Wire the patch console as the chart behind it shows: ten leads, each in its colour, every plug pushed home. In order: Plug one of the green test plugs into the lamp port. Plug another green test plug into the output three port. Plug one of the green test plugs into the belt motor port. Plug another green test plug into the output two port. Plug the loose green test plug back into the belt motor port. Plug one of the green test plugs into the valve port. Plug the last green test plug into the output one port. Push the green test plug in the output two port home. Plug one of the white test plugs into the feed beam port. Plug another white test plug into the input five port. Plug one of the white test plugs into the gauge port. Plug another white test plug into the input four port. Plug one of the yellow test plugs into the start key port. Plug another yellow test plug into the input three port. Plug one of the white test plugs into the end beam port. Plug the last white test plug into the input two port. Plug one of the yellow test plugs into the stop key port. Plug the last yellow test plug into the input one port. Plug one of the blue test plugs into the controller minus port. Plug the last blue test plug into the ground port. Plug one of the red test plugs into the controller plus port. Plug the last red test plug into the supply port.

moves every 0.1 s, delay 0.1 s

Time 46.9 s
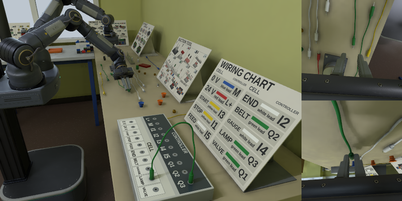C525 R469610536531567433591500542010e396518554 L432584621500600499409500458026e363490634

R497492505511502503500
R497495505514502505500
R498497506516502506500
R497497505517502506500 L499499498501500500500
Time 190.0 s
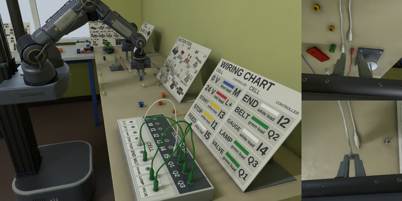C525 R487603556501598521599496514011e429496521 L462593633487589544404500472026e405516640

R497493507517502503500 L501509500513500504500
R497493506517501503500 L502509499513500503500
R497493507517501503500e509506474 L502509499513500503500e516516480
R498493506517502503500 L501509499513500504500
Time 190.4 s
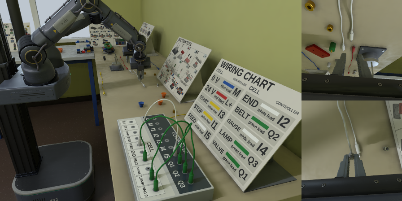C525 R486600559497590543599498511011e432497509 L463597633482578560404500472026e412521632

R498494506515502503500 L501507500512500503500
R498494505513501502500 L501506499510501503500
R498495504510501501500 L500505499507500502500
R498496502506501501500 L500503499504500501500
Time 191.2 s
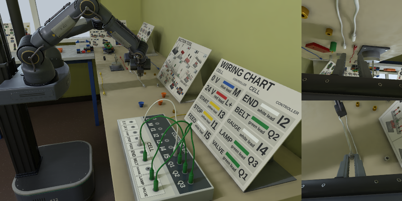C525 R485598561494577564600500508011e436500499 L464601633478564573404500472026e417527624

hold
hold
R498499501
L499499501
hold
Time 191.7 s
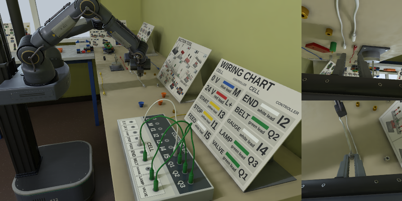C525 R485598562494577564600500508011e436500499 L464601633478565573404500472026e417527624

hold
L499500500
hold
L499501500500500500495
L499503500
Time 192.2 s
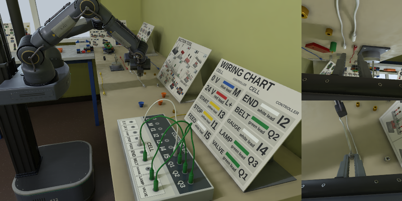C525 R485598562494577564600500508011e435500499 L464602633478565573404500472026e417527624

L498507501
L497510502500500500505
L497513503500499500500
L498516503
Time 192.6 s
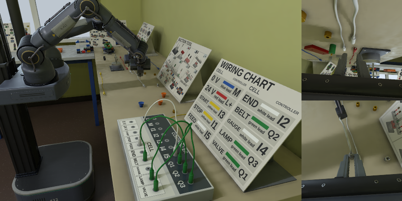C525 R485598562494577564600500508011e435500499 L463605633478565573404500472021e417529624

L499517502e503515500
L498514501
L498511501
R499499500 L498508500
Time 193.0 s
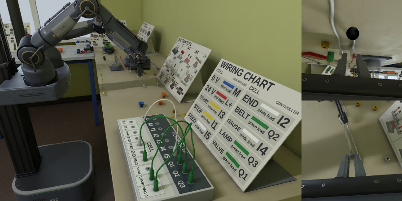C525 R485598562494577564600500508011e435500499 L463612634477565573404500471021e418533625

L498506500
L499503500
L499501501
hold
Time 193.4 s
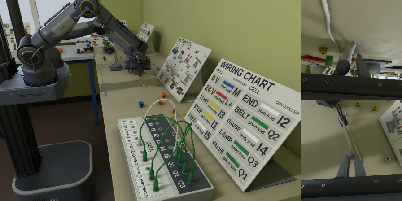C525 R485598562494577564600500508011e435500499 L463614634478564573404500471021e418535624

hold
hold
L499499500500500500479
hold
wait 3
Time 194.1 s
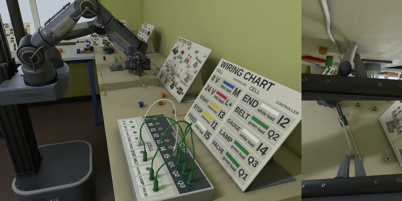C525 R485598562494577564600500508011e435500499 L463614634477564573404500471011e418535624

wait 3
L499498499
L500495499
R498497499500502500500 L500490499
R497494497500504500500 L500486498
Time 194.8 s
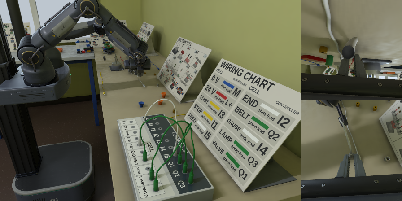C525 R485598562494577564600500508011e435500499 L463613634477564573404500471011e418534624

R494488495500507500500 L500481495498500499500
R492484492500509500500 L501478492496500499500
R491480490500512500500 L504475489493499498500e495486505
R491479489500514500500 L506474485491499497500
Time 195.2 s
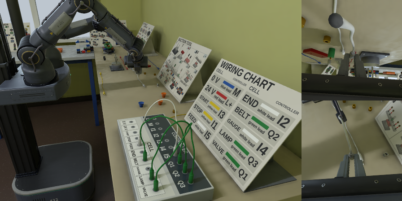C525 R483593559502577564600500497011e431495497 L464605632478568570404500471011e417529625

R490477489500515500500 L507474482488500496500
R489477489500515500500 L507475478485500495500
R490476489500515500500 L507476477484500495500
R492476489500515500500 L508476477483500495500
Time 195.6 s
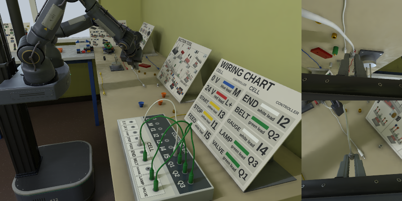C525 R479582554517577562596500473011e419482492 L468593622483582554404500470011e413520628

R492475489500515500500 L508475476483500495500e492492508
R491475490500514500500 L508473476483500495500
R490476490500514500500 L508473476483500495500
R490476489500515500500 L509473475483500495500
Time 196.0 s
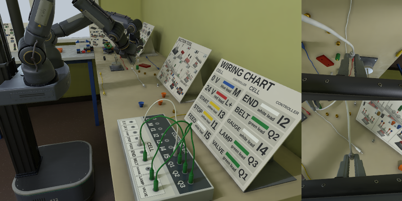C525 R476572549530576557588501453011e406475489 L472583612490594533404500471011e410516631

R489476488499515500500 L509474474483500495500
R488475488499515500500 L508474474483500495500
R489475488500515500500 L508476475483500495500
R489476487500515500500e467488501 L508478475483500494500e498501507
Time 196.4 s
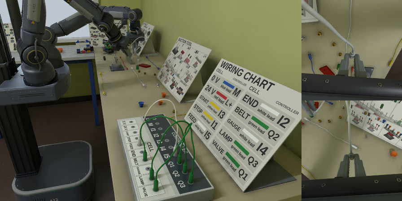C525 R472564545540577550578500437011e395470488 L475574603496599512404499471011e408514632

R488476487500515500500 L508479474483500494500
R487476489500515500500 L507480473483500495500
R490479490500514500500e474496493 L506481473483500495500
R492481491500512500500 L506481474483500495500
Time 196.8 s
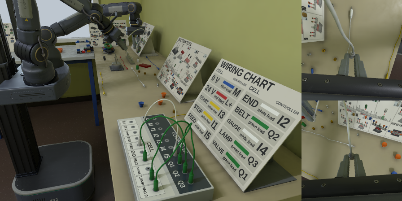C525 R467554540550577541563500422011e381466487 L479565592503599488404500471011e407514634

R494487493500509500500 L506482476483500494500
R496492496500505500500 L506483476483500494500
R498496498 L506483476483499495500
R499498499500501500500 L505483475483500495500e501511507
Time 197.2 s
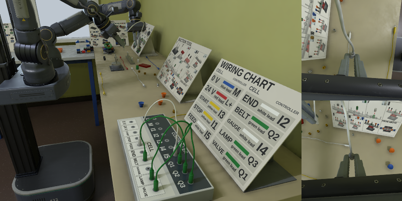C525 R466550537554577535554500416011e375465484 L482558582511593465404500471011e406515637

L504482476484500495500
L503483479486500496500
L503485482488500496500
R498499500 L503489486490500497500
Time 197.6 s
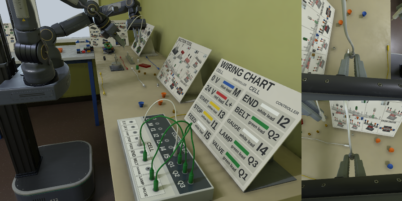C525 R466549537554577535553500415011e374465484 L484551573517582446404500470011e406519640

L502493491493500498500
L501495494496500499500
L500497497498500499500
hold
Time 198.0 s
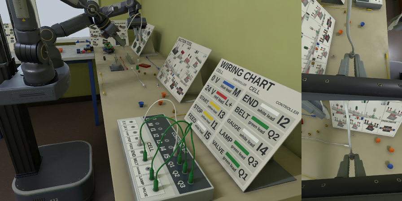C525 R466549537554577535553500415011e374465484 L485549569519577439404500470011e406521641

hold
hold
B500499500
B500494500
B499487500
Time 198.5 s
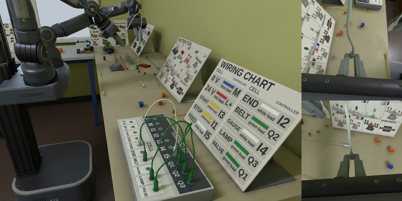C525 R466549537554577535553500415011e374465484 L485549569519577439404500470011e406521641

B498480500
B498472500
B497466500
B497459500
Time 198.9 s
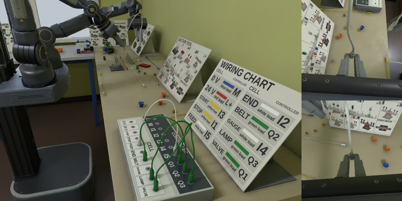C525 R468549528554577534553500415011e376465473 L487548560519576438404500470011e408521629

B496454500
B496447500
R499499498 B496443500
B496439500
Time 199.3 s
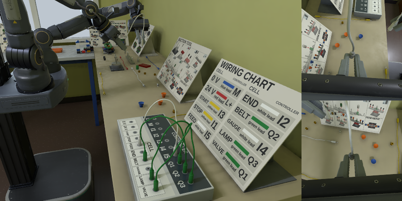C525 R471549508554577535553500415011e380465452 L490549540519577439404500470011e412521609

B495434500
B494431500
B494428500
B494427500
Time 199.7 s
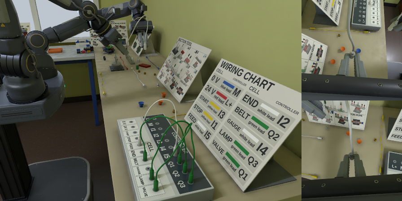C525 R477549481554577535553500415011e385465425 L496549513519577439404500470011e417521581

B494424500
B494423500
B494423500
B494424500
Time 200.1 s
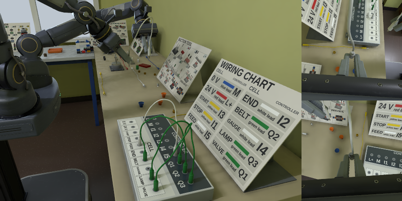C525 R482549450554577535553500415011e391465393 L501549482519577439404500470011e423521550

B494427500
B495427501
B495431500
B495432500
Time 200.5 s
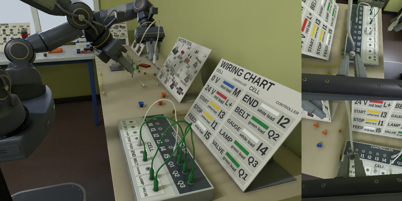C525 R488549420554577535554501416011e397465364 L507549452519577439405500470011e429521520

B495438500
B495442500
B496447500
B497452500
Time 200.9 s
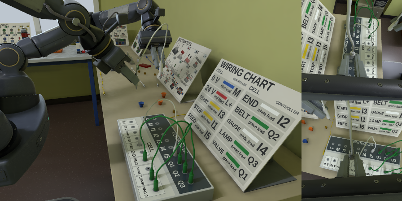C525 R493549395554577535553501416011e402465339 L512549427519577439404500470011e433521496

B497459500
B497465500
B497471500
B498478500
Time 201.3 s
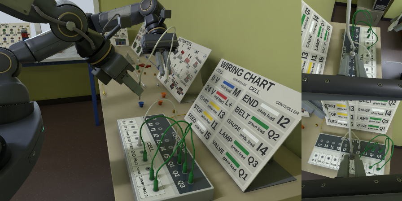C525 R496549378554577535554501416011e404465324 L515549410519577439405500470011e436521481

B499485500
B500492500
hold
hold
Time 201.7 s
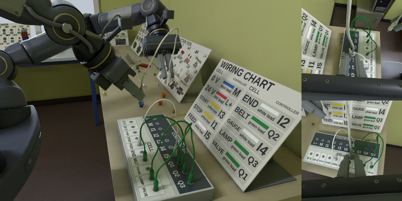C525 R497549373554577535554501416011e405465320 L516549405519577439405500470011e437521477

hold
hold
hold
L499500500
R497501498 L499503502
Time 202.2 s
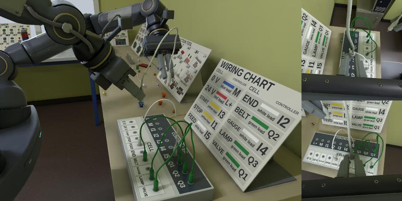C525 R497549373554577535553500416011e405465320 L516549405519577439405500470011e437521477

R495504496 L499507503
R492509493 L499514505
R490514492500499500500 L498520506
R490521492 L498526507
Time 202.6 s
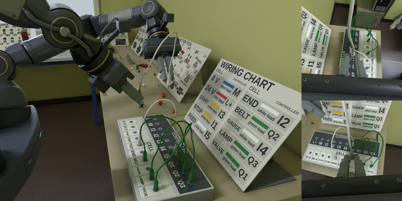C525 R496551372554577535554501416011e405465319 L516552407519577439405500470011e437522478

R492526494 L498529505
R494530496 L499532503
R495532498 L499533501e501520506
R497530499 L500531501
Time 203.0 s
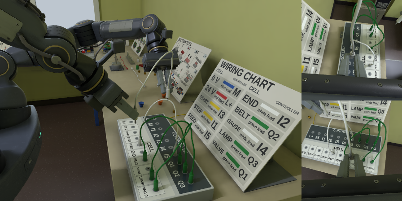C525 R493564369554577535554500416011e411466321 L516566409519577439405500470011e436530482

R499528499 L500528501
R499528499 L500527500
R499529501 L500529498
R501528502 L500527493
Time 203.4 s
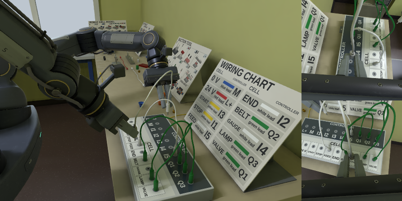C525 R492575369554577535554500416011e421468321 L516577409519577439405500470011e437534483

R505527503 L500524488
R510525503 L502520483
R513521504 L503517481
R513519503 L503517482
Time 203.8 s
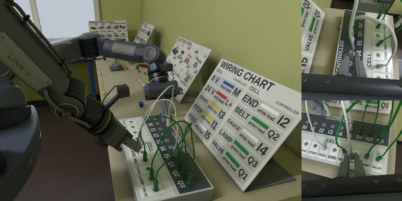C525 R496588371554577535554501416011e438475323 L517588404519577439404500470011e440540480

R511516503 L502516484e508513490
R507513502 L500514490
R503512501 L500511494
R501509500 L500508498
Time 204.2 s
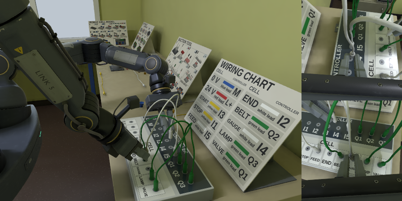C525 R500594372554577535554501416011e445478325 L518594398519577439404500470011e442543478

R500504499 L499504499
R499501499
L499500501
hold
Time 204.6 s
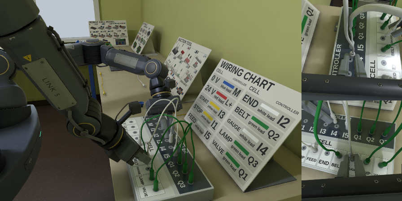C525 R500597372554577535554501416011e448480325 L518597398519577439405500470011e442545477

hold
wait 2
R500500500 L499500500
R500501500 L499501500
R500502500 L499502500
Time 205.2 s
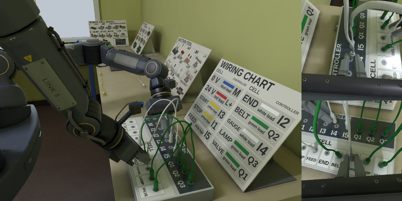C525 R500597372554577535554501416011e448481325 L518597398519577439405500470011e442545477

R500502500 L499502500499499500500
R500502500 L499502501
R500501500 L500502501
R500501499
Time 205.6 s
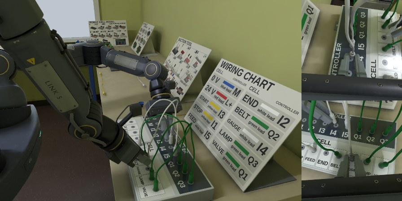C525 R501598372554577535554501416011e449481326 L519598398520576438405500469011e442546478

R500501499 L499500500
L499500500
hold
hold
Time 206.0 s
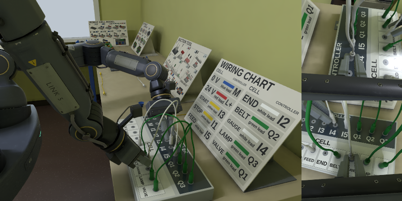C525 R501598371554577535554501416011e450482325 L519599398520576438405500469011e442546478

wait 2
R499500500
R499501501 L499501500
R499502501 L499502501
R499502500 L499503501
R498503500 L499503501
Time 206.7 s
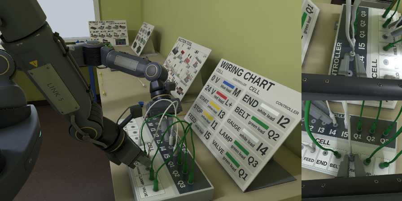C525 R501599372554577535554500416011e450482326 L519600398520576438405500469011e442547478

R498503500 L499503500
R499503500
hold
hold
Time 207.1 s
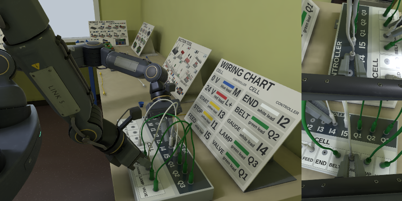C525 R501600372554576535554500416011e451483326 L519600398520576438405500469011e442547478

hold
R499501500 L499502500
R499502500 L500503500
R499503500 L500504500
R499504500 L500504500
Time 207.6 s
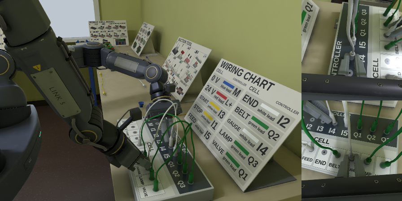C525 R501601372554576535554500416011e452484326 L519601398519576438405499470011e442547478

R499505499 L499505500
R500506499 L499507500
R500507499 L499509499
R500508499500500501500 L499510499
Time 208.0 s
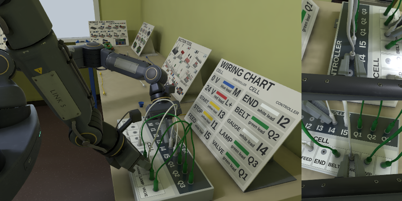C525 R501602372554576536555500416011e453485326 L519602398520575437405500469011e442548478

R499507500 L499508499
R499506500 L499508500
hold
hold
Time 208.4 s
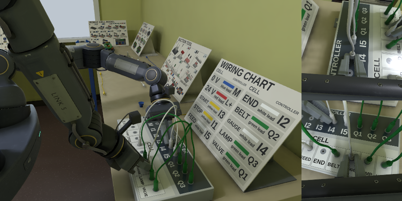C525 R501603372555575536555501416011e454486325 L519603398520575437405500469011e442549478

R499505500 L499507500
R499504500
R499502500 L498505500
R499501500 L498503500
R499500500 L499501500
R499499500 L499499500
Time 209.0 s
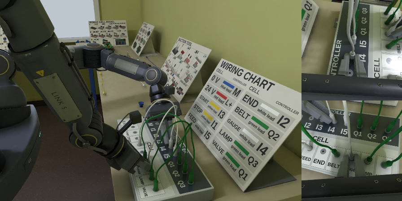C525 R501603372554576536554501416011e453485326 L519603398520575437405500469011e442549478

L499498500
L499497500
hold
hold
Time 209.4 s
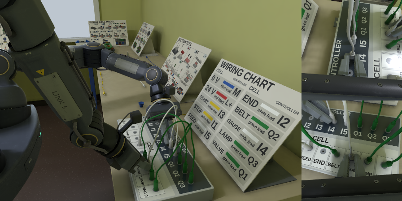C525 R501603372554576536554501416011e453485326 L519603398519576438405500470011e442548477

L499498500
R499500500 L499499500
R499501500 L499500500
R499501499
L499501500
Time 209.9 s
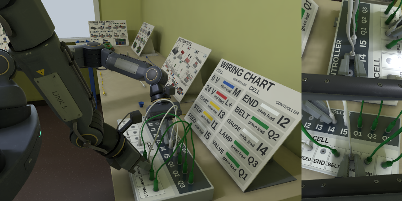C525 R501603372554576536554501416011e453485326 L519603398520576438405500469011e442548477

hold
hold
R499501499500500500514 L499501500500500500514
R499501499500500500511 L499501500500500500511
hold
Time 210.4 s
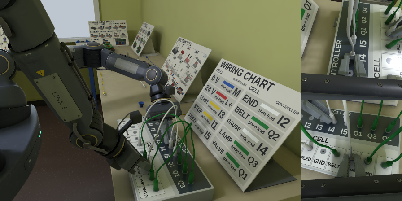C525 R501603372554576536555501416011e454485325 L519603398520576438405500470011e442548478

hold
hold
hold
hold
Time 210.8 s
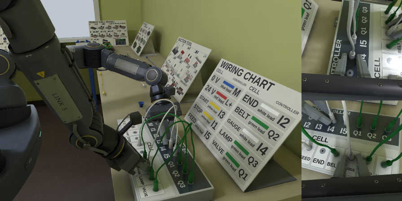C525 R501603371554576536555501416022e454486325 L519603398520576438405500470022e442548477

hold
R498499499 L498499502
R496499498 L498499506
R491498497 L496499511
R488496495 L495498515
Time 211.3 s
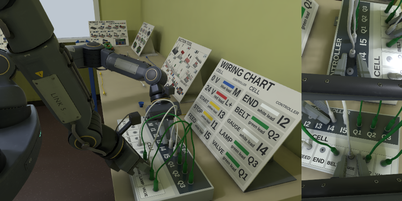C525 R500603371554576536555501416022e453485325 L518603400520576438405500469022e442548478

R485494492 L493497519e493502512
R484492491 L492496521
R485489491 L492494522
R487484492499500500504 L492489524500500500504
